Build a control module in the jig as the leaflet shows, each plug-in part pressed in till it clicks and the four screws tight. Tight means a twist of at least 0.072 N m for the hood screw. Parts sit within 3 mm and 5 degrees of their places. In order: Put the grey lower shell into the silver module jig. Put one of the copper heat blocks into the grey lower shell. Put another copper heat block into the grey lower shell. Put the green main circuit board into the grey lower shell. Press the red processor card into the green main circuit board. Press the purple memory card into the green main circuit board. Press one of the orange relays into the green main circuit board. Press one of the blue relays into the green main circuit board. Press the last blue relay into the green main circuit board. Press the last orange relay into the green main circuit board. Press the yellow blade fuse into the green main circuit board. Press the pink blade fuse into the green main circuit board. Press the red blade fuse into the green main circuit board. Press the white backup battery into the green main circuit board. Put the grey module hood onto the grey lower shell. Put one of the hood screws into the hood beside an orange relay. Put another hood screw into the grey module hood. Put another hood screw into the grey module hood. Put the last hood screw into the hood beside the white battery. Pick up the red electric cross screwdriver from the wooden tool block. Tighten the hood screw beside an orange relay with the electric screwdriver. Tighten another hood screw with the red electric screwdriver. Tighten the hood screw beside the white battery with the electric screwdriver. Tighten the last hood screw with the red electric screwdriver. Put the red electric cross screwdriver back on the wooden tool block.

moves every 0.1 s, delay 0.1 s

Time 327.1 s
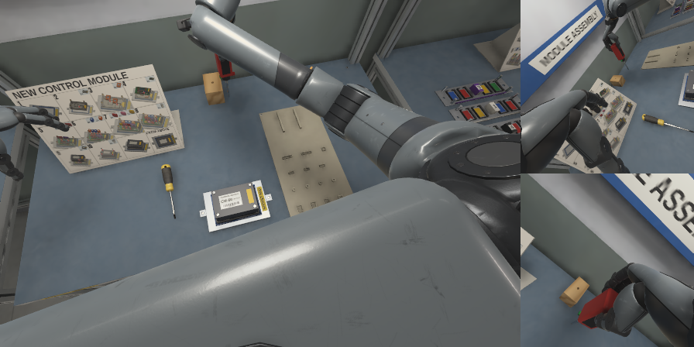C567 R471617398502600503471497596036t516520624i526571625m506573624r486566620e546589319 L387604307498600501467500406096t517516620i529391621m506390623r482390619e382525200 E480566

Ri500482495m499486495 B541500506
Ri500482495m499486495 B532500506
Ri500482495m499486495 B523500506
Ri500482495m499486495 B513500503
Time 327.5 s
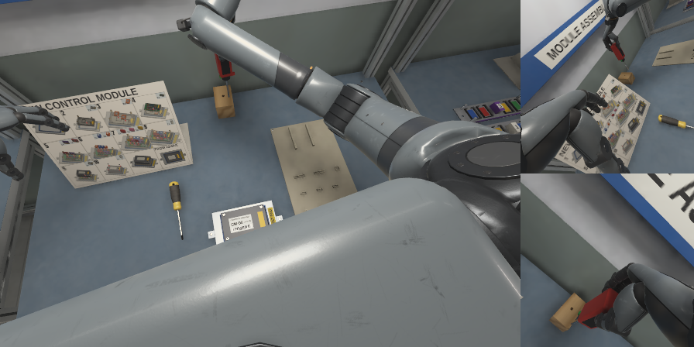C567 R471617398502600503471497596036t516520624i526571625m506573624r486566620e546589320 L387604307498600501467500406096t517516620i529391621m506390623r482390619e382525201 E480566

Ri500482495m499486495
R502496495501500500500i500482495m499486495
Ri500482495m499486495
Ri500482495m499486495
